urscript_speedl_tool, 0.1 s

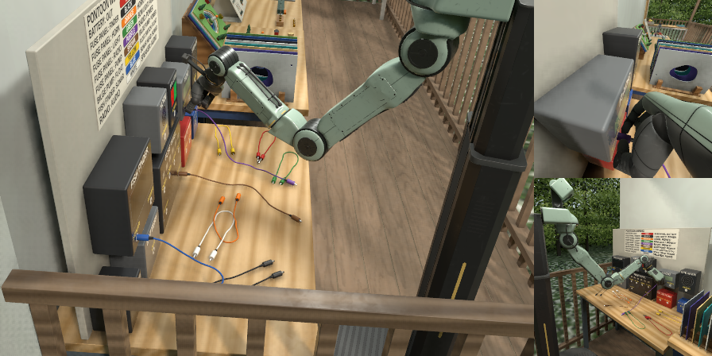R -209 766 1558, -49 87 -11, 9 17 98, 5, tips 20 38 128, 24 70 132, 8 54 76, -13 52 67. Base. Camera 964, 3 54 84, 100 -6 0

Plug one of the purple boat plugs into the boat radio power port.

speedl(in_tool([0.000, 0.000, 0.000, 0.00, 0.00, 0.00]), a=5)
rq_move(220)
set_thumb([0.000, 0.000, 0.000])
set_index([0.000, 0.000, 0.000])
set_middle([0.000, 0.004, 0.018])
set_ring([0.000, -0.007, 0.032])
set_base([0.000, 0.000, 0.00])
